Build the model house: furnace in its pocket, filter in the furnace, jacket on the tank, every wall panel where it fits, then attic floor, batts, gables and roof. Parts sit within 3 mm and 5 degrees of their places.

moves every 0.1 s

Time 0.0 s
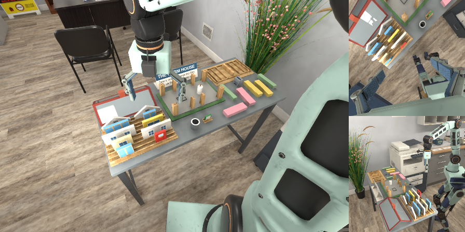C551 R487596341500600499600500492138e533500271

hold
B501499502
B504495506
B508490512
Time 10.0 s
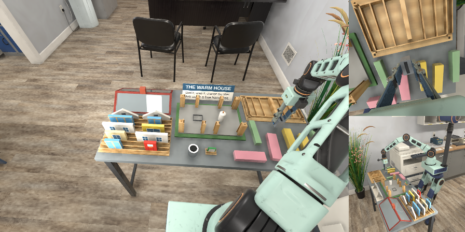C551 R633663375501600500600499498031e594547307

R496457500500492501500
R488459502499487501500
R480466504499484500500
R471476505500482500500
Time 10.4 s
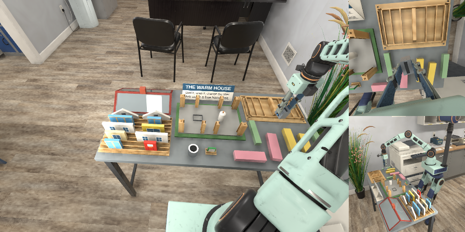C551 R628643376501600500599500516031e590537302

R465485504500481500500
R461493504499482500500
R460497504499482501500
R460500505500482501500
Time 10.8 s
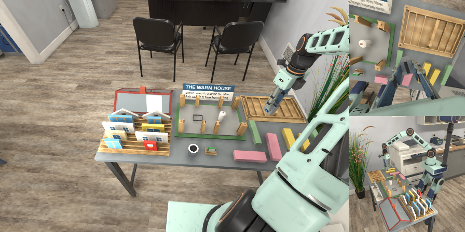C551 R611639378501600500590500543031e585530301

R460501505500482500500
R459500505500482500500
R460500505499482501500
R459500505500481501500
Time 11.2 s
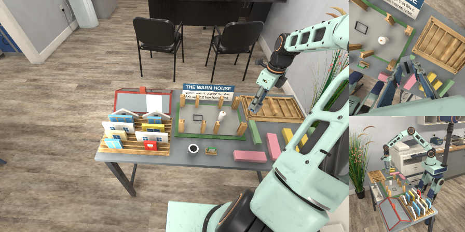C551 R596639380501600500577499563031e579527302

R459500505500481500500
R459499505500482500500e492497504
R460499505500482500500
R461499505500482501500
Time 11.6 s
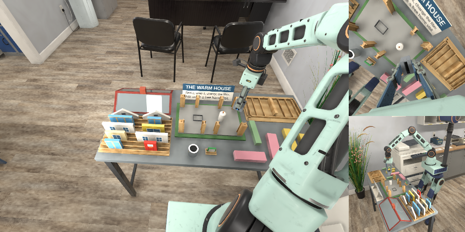C551 R575640382501600500553499585031e575526304

R460498506500482501500
R459498506500482500500
R459499506500482500500
R459500505500482500500
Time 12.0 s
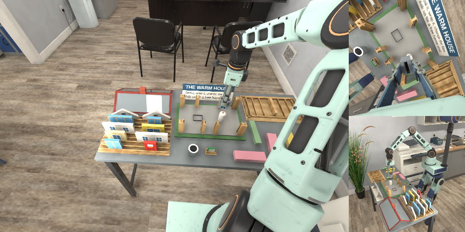C551 R556639385501600500528500596031e570526307

R460501504500483500500
R459506505500486501500
R459514505500491501500
R466527504500496500500
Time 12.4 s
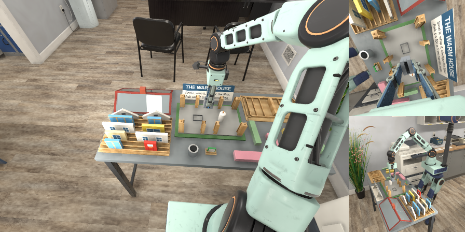C551 R538642387500600500507500600031e564528313

R474537502e492519520
R485539501
R495534500
R499525500
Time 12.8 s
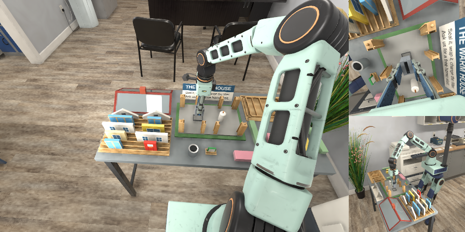C551 R531658387501600500507500600031e561536321

R499517500
R500509500
R500503500
hold
